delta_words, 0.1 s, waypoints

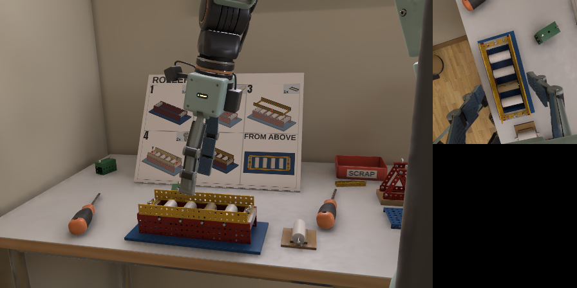R -42 229 647, -20 98 5, 26 0 97, 90. Base. Camera 347, -1 26 97, 100 3 0

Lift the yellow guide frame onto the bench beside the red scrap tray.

R right 1 down 1 near 1 tipaway 0 B500500500
